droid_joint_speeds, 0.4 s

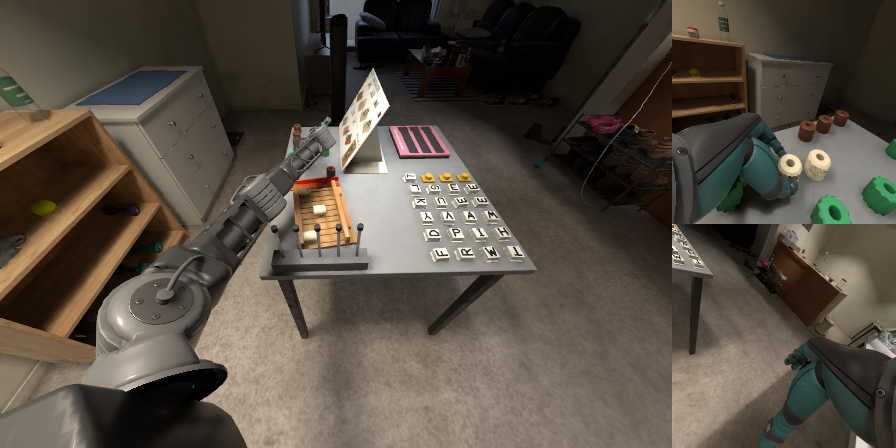R joints 22 114 -15 133 88 -52 43, 433 -365 162, 0 0 -100, 100 0 0, 96, tips 15 -12 123, 21 106 124, 4 106 125, -13 107 122. L joints 56 57 -26 31 2 -71 127, 488 910 32, 40 50 -76, 78 -63 0, 19, tips 15 -22 124, 15 -69 126, 6 -44 74, -10 -40 66. Torso joints 225. Base. Head 63 49. Camera 195 70 557, 30 59 -75, 89 -45 0

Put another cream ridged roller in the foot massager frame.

[0.00, 0.00, 0.00, 0.00, 0.00, 0.00, 0.00, 0.00, 0.000, 0.000, 0.000, 0.000, 0.000, 0.000, 0.000, 0.000, 0.000, 0.000, 0.000, 0.000, 0.00, 0.00, 0.00, 0.00, 0.00, 0.00, 0.00, 0.97, 0.003, -0.033, -0.007, 0.005, 0.038, -0.010, 0.000, 0.000, -0.006, 0.000, 0.000, -0.007, 0.000, 0.000, 0.000, 0.000, 0.00, 0.00]
